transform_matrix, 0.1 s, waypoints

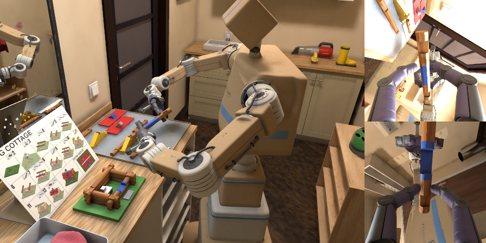R 368 -21 266, -26 97 0, -48 -13 -87, 15, tips 0 -16 145, 0 16 146. L 425 50 232, 20 -96 -19, 54 -5 84, 29, tips 0 23 146, 0 -22 147. Base. Camera 262 1090 841, 1 -88 -48, -100 -3 3
right matrix: 0.839 -0.480 -0.256 0.368 0.222 -0.128 0.967 -0.021 -0.497 -0.868 -0.001 0.266; gripper: 0.015; thumb: 0.000 -0.016 0.145; index: 0.000 0.016 0.146
left matrix: 0.821 0.536 0.197 0.425 0.267 -0.055 -0.962 0.050 -0.505 0.843 -0.188 0.232; gripper: 0.029; thumb: 0.000 0.023 0.146; index: 0.000 -0.022 0.147
base: 0.000 0.000 0.000

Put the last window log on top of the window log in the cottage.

right matrix: 0.838 -0.481 -0.259 0.368 0.221 -0.135 0.966 -0.021 -0.499 -0.866 -0.007 0.266; gripper: 0.001; thumb: 0.000 -0.004 0.140; index: 0.000 -0.003 0.138
left matrix: 0.824 0.532 0.195 0.423 0.267 -0.062 -0.962 0.049 -0.499 0.845 -0.193 0.233; index: 0.000 -0.023 0.147
base: 0.000 0.000 -0.001
